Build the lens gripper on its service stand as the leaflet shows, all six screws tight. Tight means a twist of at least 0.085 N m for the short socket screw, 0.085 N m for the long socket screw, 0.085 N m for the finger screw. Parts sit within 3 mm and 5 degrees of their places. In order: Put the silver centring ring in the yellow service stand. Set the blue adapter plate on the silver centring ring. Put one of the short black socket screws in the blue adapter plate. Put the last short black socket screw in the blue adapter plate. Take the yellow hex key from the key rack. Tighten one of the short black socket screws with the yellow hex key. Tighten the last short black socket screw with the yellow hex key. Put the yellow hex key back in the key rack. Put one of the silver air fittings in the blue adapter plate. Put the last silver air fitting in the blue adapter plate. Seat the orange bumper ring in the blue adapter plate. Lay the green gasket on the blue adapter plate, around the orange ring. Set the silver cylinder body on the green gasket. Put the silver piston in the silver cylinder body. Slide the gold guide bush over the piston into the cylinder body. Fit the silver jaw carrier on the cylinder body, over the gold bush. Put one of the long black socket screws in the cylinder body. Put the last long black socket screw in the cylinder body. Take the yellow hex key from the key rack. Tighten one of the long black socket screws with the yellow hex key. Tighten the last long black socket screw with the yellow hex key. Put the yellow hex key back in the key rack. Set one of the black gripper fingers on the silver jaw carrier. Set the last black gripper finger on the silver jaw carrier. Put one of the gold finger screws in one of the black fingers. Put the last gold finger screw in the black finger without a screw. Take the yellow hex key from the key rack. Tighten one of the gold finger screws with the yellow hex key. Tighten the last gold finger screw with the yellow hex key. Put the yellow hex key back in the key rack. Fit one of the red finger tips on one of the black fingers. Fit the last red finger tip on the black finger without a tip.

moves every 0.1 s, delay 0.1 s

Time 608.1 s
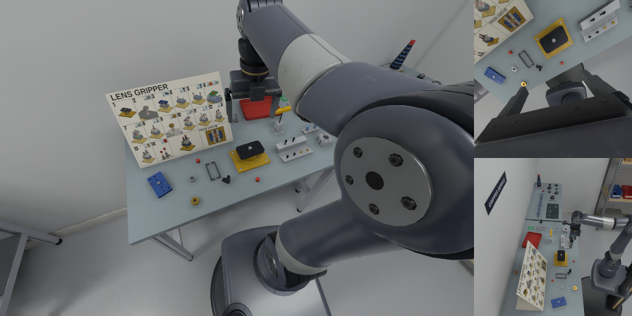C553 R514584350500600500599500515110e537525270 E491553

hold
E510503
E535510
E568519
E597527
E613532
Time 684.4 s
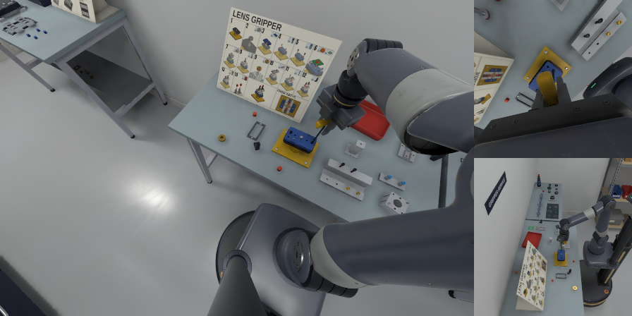C564 R571615332501600501536500407017e555523257 E530564

R500500499500530500500
R500500499500530500500
R500500499500530500500
R500500499500529500500
R500500500500529500500
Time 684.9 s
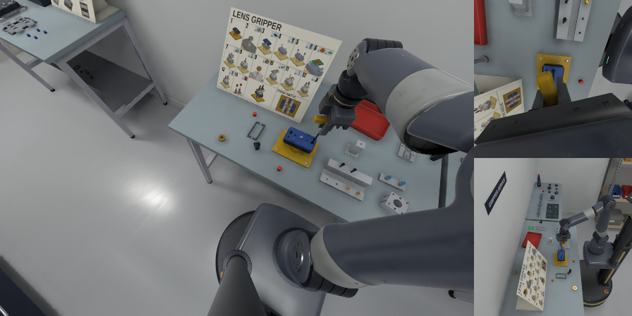C564 R571615332501600500481500402017e555523257 E530564

R500500500500530500500
R501500500500530501500
R501500499501530501500
R500500499501530500500
R499500500500529499500
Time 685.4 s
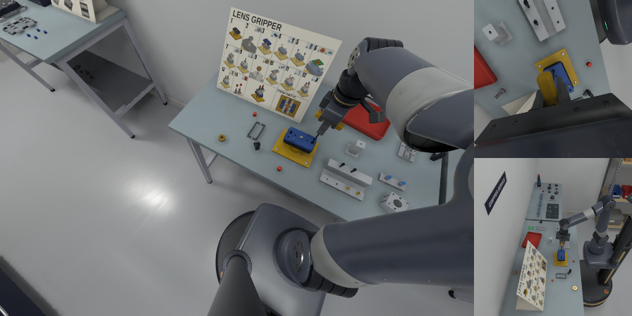C564 R571615332500600499431499428017e555523258 E530564

R500500499500529500500
R500500499501530500500
R500500499501530500500
R500500500500530500500
R501500499500528501500
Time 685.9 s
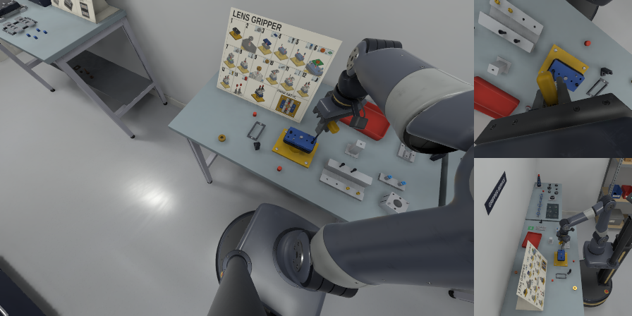C564 R570615332501600499403500475017e555523257 E530564

R500500500500517500500
R501499500500496500500
hold
hold
R500500499
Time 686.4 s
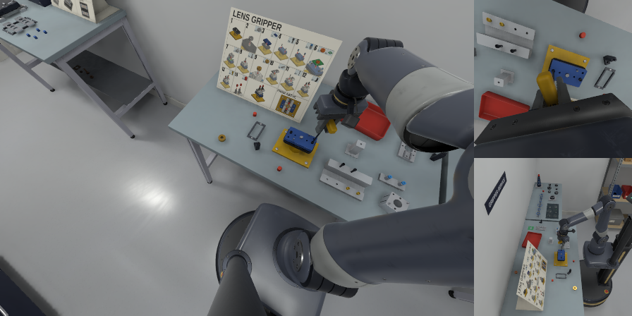C564 R571615332500600499400500493017e555523258 E530564

hold
R500498499
R501489500
R500482500500497500500
R500484500500486500500
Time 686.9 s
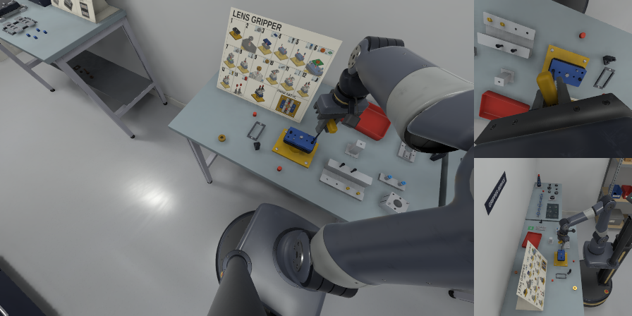C564 R570614332500600499400500493017e555523257 E530564

R499489500500472500500
R498492501500460500500
R497494501500453500500
R497495502499449500500
R496495503499448500500
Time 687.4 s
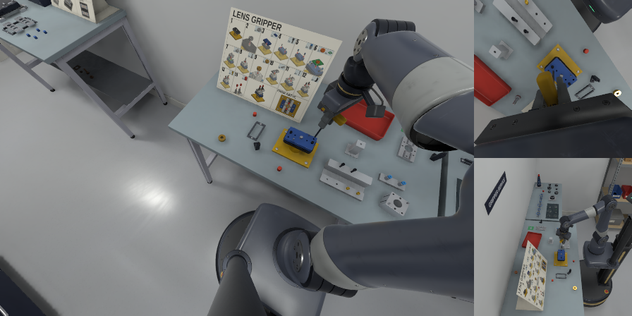C564 R569608333501600499420500440017e554523255 E530564

R496496503500448500500
R496496502500449500500
R495496502500449500500
R495497502500448500500
R495497502500448500500
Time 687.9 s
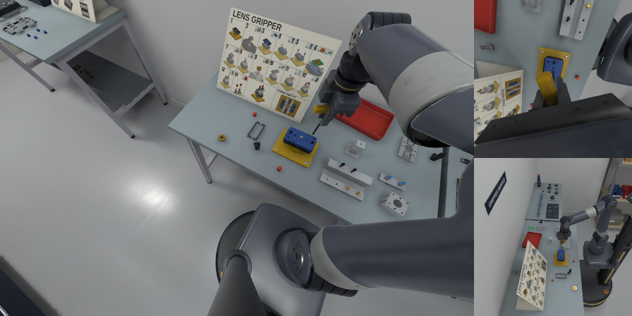C564 R567606334502600500506500400017e554523255 E530564

R495497503500449500500
R495497504499448500500
R495497503499448500500
R495497502500448500500
R495497502500448500500
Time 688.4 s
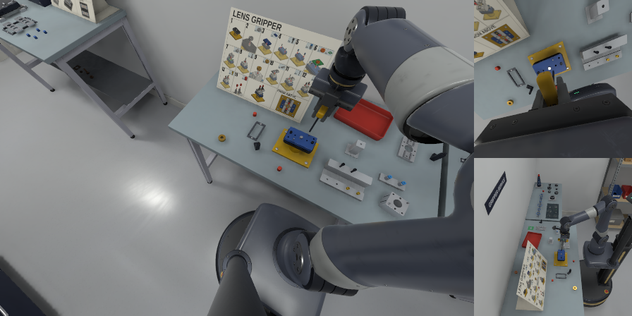C564 R564604336501600501587499450017e553523256 E530564

R495497503500448500500
R494498503500449500500
R494498502500448500500
R495498503499449500500
R495498503499449500500
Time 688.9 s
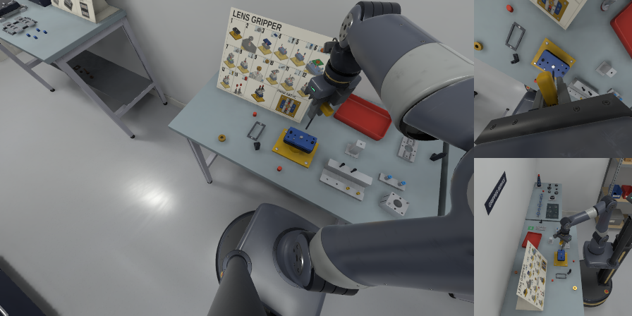C564 R561603338500600502589499545017e553523256 E530564

R494498502500448500500
R494498502500447500500
R495498502500448500500
R495499503500448500500
R495499503500448500500
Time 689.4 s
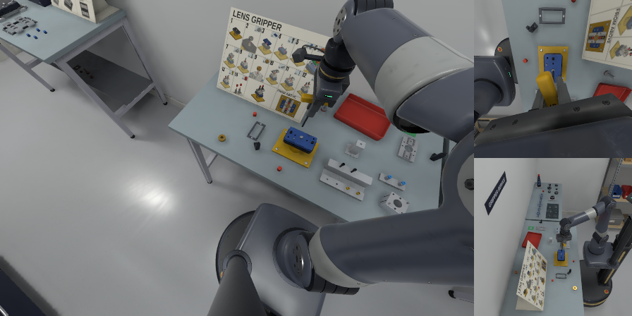C564 R557602340499600500512500599017e553523258 E530564

R495499502500448500500
R495499502500449500500
R495500502500448500500
R494502502500450499500
R496504502500460500500
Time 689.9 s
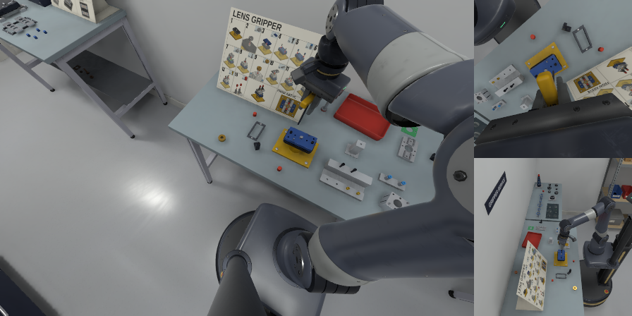C564 R554602341499600499424500565017e553523260 E530564

R496507502499471500500
R498509501500484500500
R500510499
R501507498
R501504499500500500500
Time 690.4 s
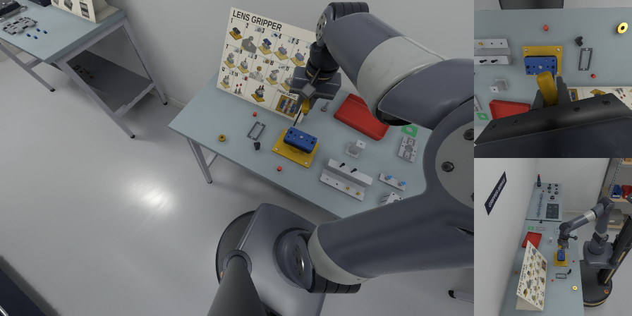C564 R553607342500600499403501525017e552524262 E530564

hold
hold
hold
R501507499500499501500
R501514499
R500514499500501500500
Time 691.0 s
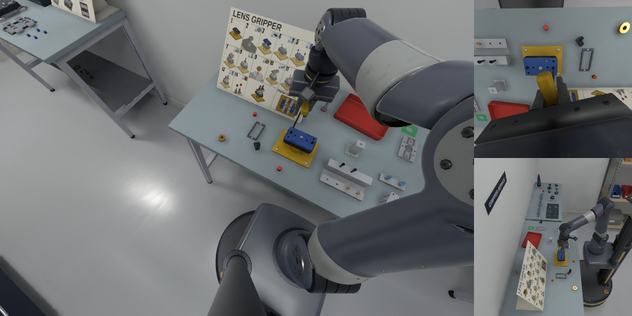C564 R553609342500600499403500524017e552524263 E530564

R500509499500504500500
R500505499500505500500
R500504499500508500500
R500502499500515500500
R500500499500523500500
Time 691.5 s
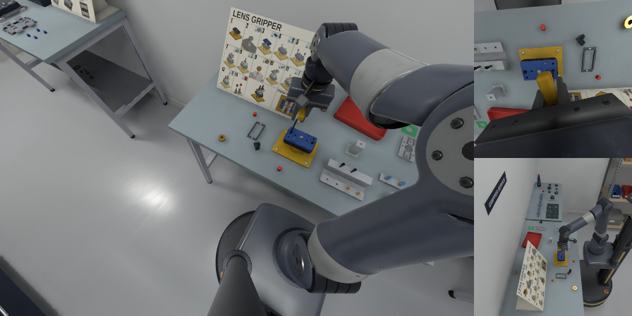C564 R553614342500600499405500532017e552524265 E530564

R501500499500537501500
R501500500500550501500
R500500500500555500500
R500500499500556500500
R500500499500556500500
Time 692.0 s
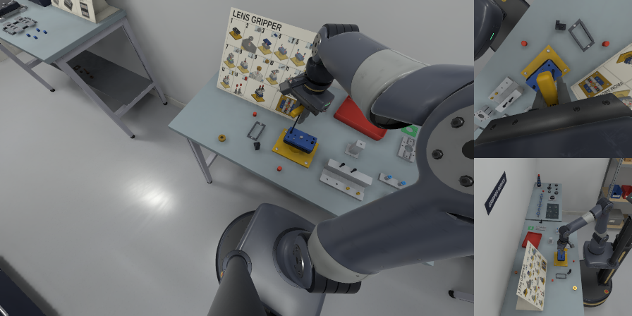C564 R552614342499600499453500588017e552524265 E530564

R500500499500556500500
R500500500499556500500
R501500500499556501500
R501500499500556501500
R501499499500556500500
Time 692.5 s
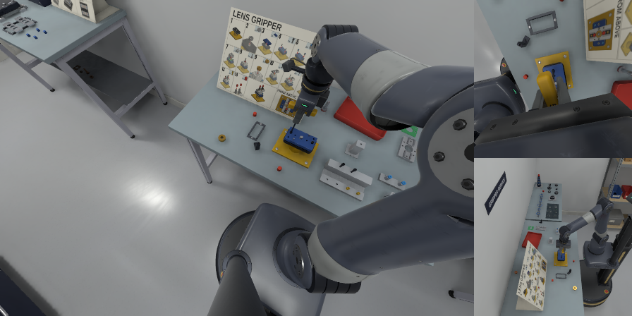C564 R552614343499600500554500584017e552524265 E530564

R500499499500556500500
R500499500499555500500
R501499499500556501500
R501499499500556501500
R501499499500556501500
